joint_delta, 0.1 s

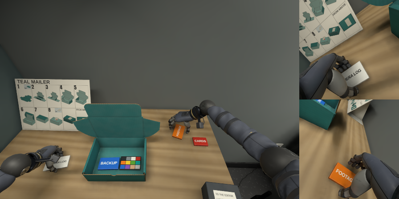R joints 55 28 -60 57 89 -59 -57, 629 -154 889, 0 0 -100, 34 94 0, 76, tips 15 1 124, 21 92 126, 4 93 126, -12 93 122, -27 93 108. L joints -20 60 0 108 33 -48 38, 433 450 874, 0 0 -100, -98 -21 0, 60, tips 15 -7 124, 21 -81 125, 4 -84 125, -13 -82 121, -28 -80 109. Torso joints 800. Base. Camera 135 2 1521, 77 2 -64, 3 -100 0

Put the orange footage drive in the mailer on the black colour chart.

R494492502485500507486501t500500500i500500500m500500500l500501499 L501500498498501500499491t500496500i500505500m500505500r500505500l500504500 B500500500
